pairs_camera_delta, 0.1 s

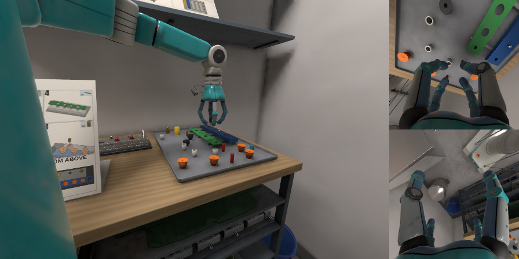R 401 67 25, 0 97 26, -64 -20 74, 126, tips 0 -73 123, 72 0 123, 0 72 123, -72 0 123. L 66 -31 545, 1 97 26, -6 -25 97, 35, tips 0 24 123, 24 0 123, 0 -24 123, -23 0 123. Base. Head 50 15. Camera 1119, 0 -97 -26

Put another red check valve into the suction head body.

R: position x=+0 y=+0 z=+0 rotation rx=-0.1 ry=+0.0 rz=+0.1 thumb thumb_x=+0 thumb_y=+0 thumb_z=+0 index index_x=+0 index_y=+0 index_z=+0 middle middle_x=+0 middle_y=+0 middle_z=+0 | L: position x=+37 y=+27 z=+5 rotation rx=+0.2 ry=+5.7 rz=+1.7 grip=-1 thumb thumb_x=+0 thumb_y=-1 thumb_z=+0 index index_x=+0 index_y=+0 index_z=+0 middle middle_x=+0 middle_y=+1 middle_z=+0 ring ring_x=+0 ring_y=+0 ring_z=+0 | base forward=+0 left=+0 turn_left=+0.0
